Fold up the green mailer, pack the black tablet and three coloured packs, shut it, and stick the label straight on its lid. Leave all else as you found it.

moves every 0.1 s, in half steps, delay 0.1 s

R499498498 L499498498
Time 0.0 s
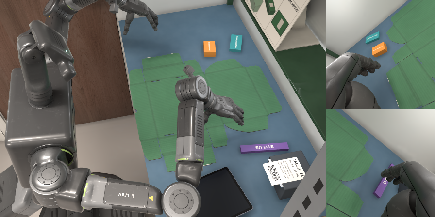C552 R536727415499600501598501520096t515488623i521606624m504606625r487607622l472604602e501703336 L472706512500600500402500481096t515512623i521394624m504394625r487393622l472396602e389701540

R498498499
R496500499502500501500
R492504502508500506500 L497496497
R487508506513498509500e497506490
R482510511518498514500e497504488
R477512515522500519500e498506484
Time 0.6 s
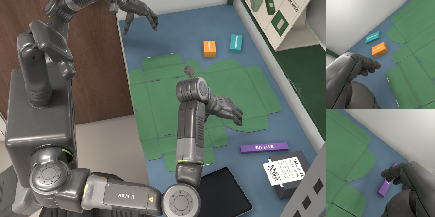C552 R535728416496600505598503520096t515488623i521606624m504606625r487607622l472604602e501704335 L472706512500600500402499481096t515512623i521394624m504394625r487393622l472396602e389701540

R474512518527500524500e497512480
R468512521532500526500e494514477
R461506523538502531500e491516474
R454502523542506538500e490518470
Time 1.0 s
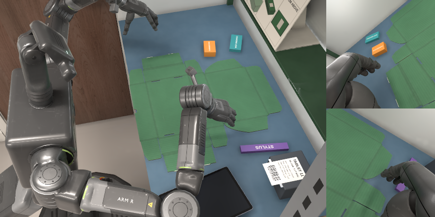C552 R529730421480595523596514522096t515488623i521606624m504606625r487607622l472604602e500706331 L472706512500600500402499481096t515512623i521394624m504394625r487393622l472396602e389701540

R453494523545508544500e489520466
R454482523549510549500e486520464
R454470521552514554500e483520461
R457458518556518561500e482520457
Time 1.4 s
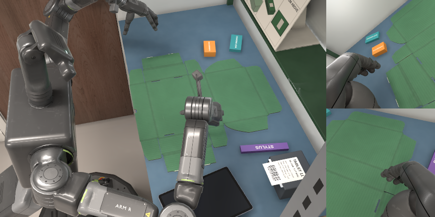C552 R519728428457574551590535525096t515488623i521606624m504606625r487607622l472604602e498710325 L472706512500600500402499481096t515512623i521394624m504394625r487393622l472396602e389701540

R464444512560522568500e479522454
R476430503559526573500e477522453
R490418492561528579500e472520452
R507412479561532585500e470520452
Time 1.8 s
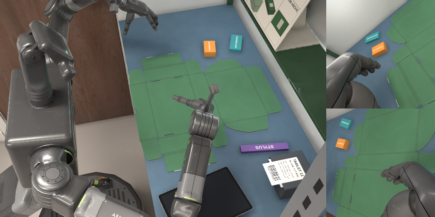C552 R511716432444524579572562532096t515488623i521606624m504606625r487607622l472604602e494714316 L472706512500600500402499481096t515512623i521394624m504394625r487393622l472396602e389701540

R522410467562534591500e468518453
R538412456561534593500e469518455
R553414444560532598500e467516457
R561424434559530600500e467518461
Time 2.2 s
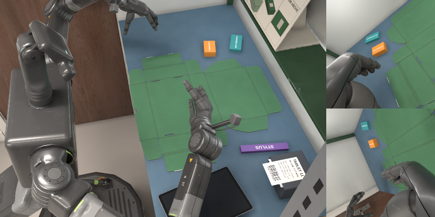C552 R517695427470459586536578550096t515488623i521606624m504606625r487607622l472604602e487717306 L472706512500600500402499481096t515512623i521394624m504394625r487393622l472396602e390701540

R563434427559526602500e467514463
R560450425559522602500e471514469
R558462426557518602500
R554478431555514603500
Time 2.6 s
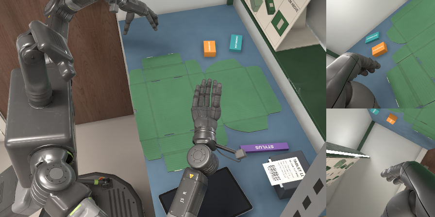C552 R533680412528427562495563577096t515488623i521606624m504606625r487607622l472604602e481719299 L472706512500600500402499481096t515512623i521394624m504394625r487393622l472396602e390701540

R546490433555512603500
R541504437554510599500
R535518439552510598500e479512485
R532532442550512598500e482510486
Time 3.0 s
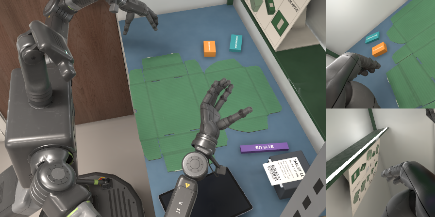C552 R546679397580450532473516595096t515488623i521606624m504606625r487607622l472604602e477721294 L472706512500600500402499481096t515512623i521394624m504394625r487393622l472396602e390701540

R525544441545514597500e482506486
R517552441543516596500e484502486
R507560442538518593500e483500484
R493564444536520592500e483496482
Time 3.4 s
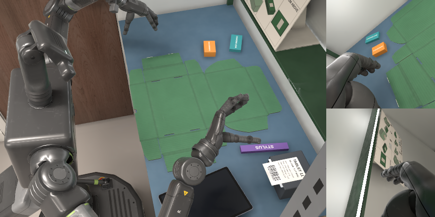C552 R552691385599506515487469594096t515488623i521606624m504606625r487607622l472604602e473722291 L472706512500600500402500481096t515512623i521394624m504394625r487393622l472396602e389701540

R481564447530520587500e486494485
R470560452525520582500e486494485
R461554457521520575500e489494489
R452546461517518570500e489492489
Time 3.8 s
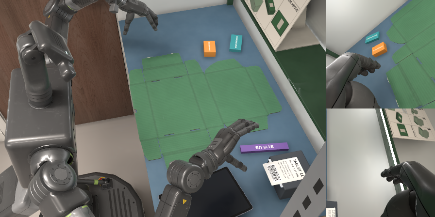C552 R548707374579561510525453585096t515488623i521606624m504606625r487607622l472604602e470721288 L472706512500600500402499481096t515512623i521394624m504394625r487393622l472396602e390701540

R447542465514518565500e489492489
R446534469510516558500e491492490
R447528473506514552500e492494492
R450522476504510545500e494494493
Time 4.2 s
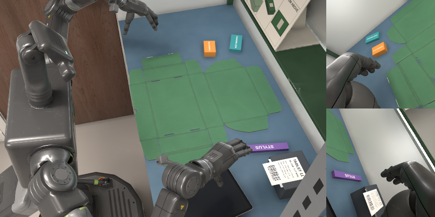C552 R536717367545589510555463575096t515488623i521606624m504606625r487607622l472604602e467719285 L472706512500600500402500481096t515512623i521394624m504394625r487393622l472396602e389701540

R453516480502508539500e494494493
R458514483501508533500e497498497
R465508485501506527500e495498497
R472506489501504520500
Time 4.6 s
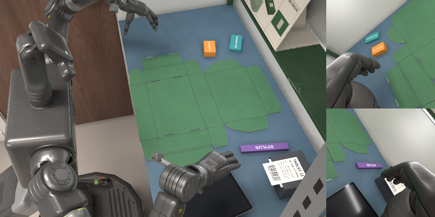C552 R525722363520598510568479570096t515488623i521606624m504606625r487607622l472604602e465718284 L472706512500600500402499481096t515512623i521394624m504394625r487393622l472396602e389701540

R481502491499504513500
R490500494500502506500
hold
hold
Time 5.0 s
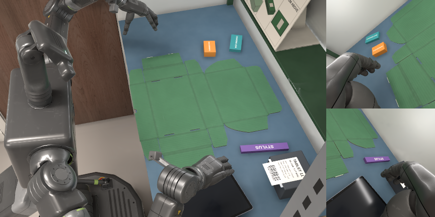C552 R520723361510599510572486568096t515488623i521606624m504606625r487607622l472604602e465718283 L472706512500600500402500481096t515512623i521394624m504394625r487393622l472396602e389701540

hold
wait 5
Le513516501
Le521526500
Le533538499
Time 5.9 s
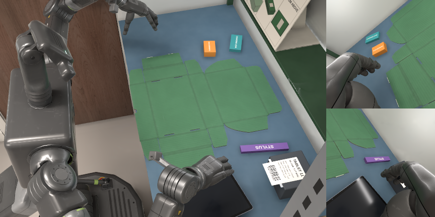C552 R521723361510599510572486568096t515488623i521606624m504606625r487607622l472604602e465718283 L472706512500600500402500481096t515512623i521394624m504394625r487393622l472396602e390702540

Le541544497
R498498499 Le550552494
Le556552491
Le555546487
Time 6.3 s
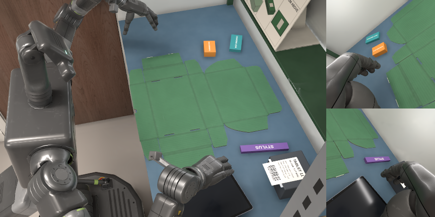C552 R520723361509599510572486568096t515488623i521606624m504606625r487607622l472604602e465718283 L472706512500600500402500481096t515512623i521394624m504394625r487393622l472396602e398711539

R500498500
hold
hold
hold
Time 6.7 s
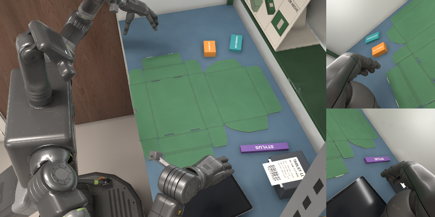C552 R521723361509599510572486568096t515488623i521606624m504606625r487607622l472604602e465718283 L472706512500600500402500481096t515512623i521394624m504394625r487393622l472396602e405717537

hold
R498492499 L498492499
R498480499e501488502 L498480499e484474502
R496462499e495472505 L496464499501500498500e470448504
R496448499e493456506 L496450499e463430502
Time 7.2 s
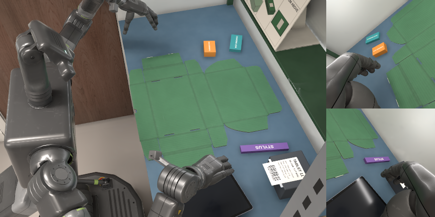C552 R520721361509599510572487568096t515488623i521606624m504606625r487607622l472604602e465717283 L472705512500600500402500481096t515512623i521394624m504394625r487393622l472396602e404715538

R495442497e493450506 L495442497e469422502
R498440499e498450507 L498440499e476420503
R500448500e497454505 L500446500e482432501
R502456499e493458504 L502456499e487448499
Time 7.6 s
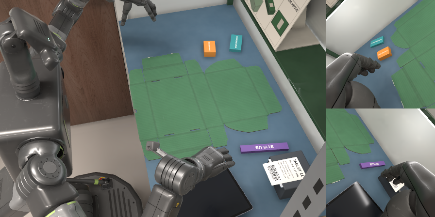C552 R520710361510599510572486568096t515488623i521606624m504606625r487607622l472604602e464707285 L471694512500600500402500481096t515512623i521394624m504394625r487393622l472396602e398699538

R502458499e493458504 L502456499e489450497
R500454500e493456504 L500454500e489446499
R500456500e495456504 L500454500e491448498
R500458500e495460504 L501458498e493452498
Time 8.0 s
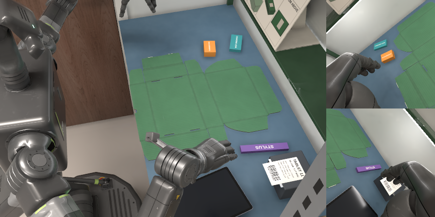C552 R520701361509599510572486568096t515488623i521606624m504606625r487607622l472604602e463698286 L471684512500600500402500481096t515512623i521394624m504394625r487393622l472396602e396688538

R502460499e493460504 L501460498e493452498
R502462499e492458502 L502462499e489450499
R500472500e490464501 L502470499498500501500e483452498
R500486500e494480502 L500484500e485466498
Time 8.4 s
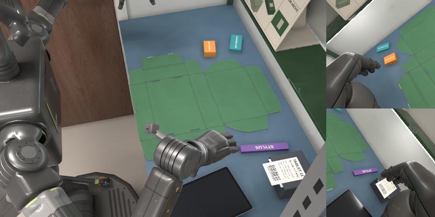C552 R520692361510599510572486568096t515488623i521606624m504606625r487607622l472604602e462690286 L472676512500600500402500481096t515512623i521394624m504394625r487393622l472396602e394679538

L500494500e492486500
Le500500500
hold
R499494498500500500500
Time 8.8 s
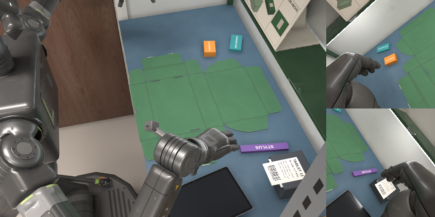C552 R520691361509599510572487568096t515488623i521606624m504606625r487607622l472604602e461687287 L472675512500600499402500481096t515512623i521394624m504394625r487393622l472396602e392675538

hold
R499498498 B501501500
B505510499
L500498500501500502500 B511524499
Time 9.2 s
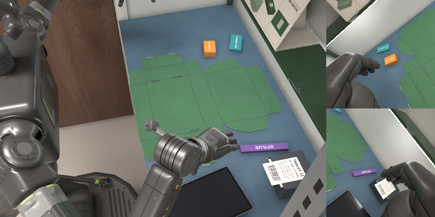C552 R520691361509599510572487568096t515488623i521606624m504606625r487607622l472604602e461687287 L472675512500600499402500481096t515512623i521394624m504394625r487393622l472396602e392675538

B516534498
B517534498
B513526498
hold
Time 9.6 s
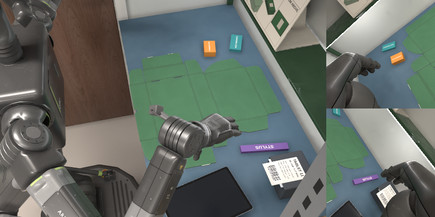C552 R524691375509599509572487568096t515488623i521606624m504606625r487607622l472604602e464687300 L476675526499600499402499481096t515512623i521394624m504394625r487393622l472396602e396675551

hold
hold
hold
hold
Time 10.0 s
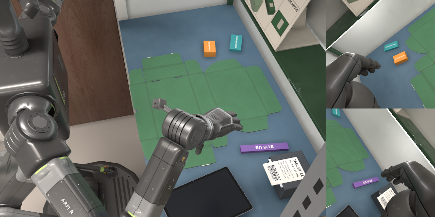C552 R524691375509599510573486568096t515488623i521606624m504606625r487607622l472604602e463687301 L477674526500600500402500482096t515512623i521394624m504394625r487393622l472396602e399675554

hold
hold
hold
hold
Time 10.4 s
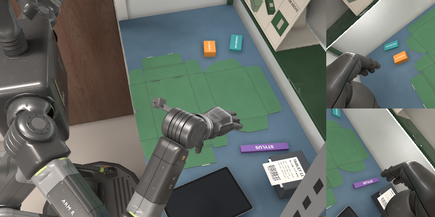C552 R525691377509599510572487568096t515488623i521606624m504606625r487607622l472604602e465687302 L477675528499600499402499481096t515512623i521394624m504394625r487393622l472396602e398675554

hold
hold
hold
Li499500500m500508500r500503501
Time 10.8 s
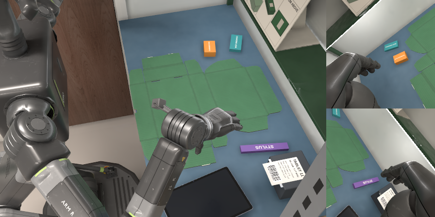C552 R524691376509599510572487568096t515488623i521606624m504606625r487607622l472604602e465687302 L477674528499600500402499481096t515512623i521394624m504394625r487393622l472396602e398675554

Li497500500m500530494r500525500l501510505
Li495500500m501553474r501555484l504540505
Li495500500m502550454r502558458l507562483
Lm502528458r502536447l506550456
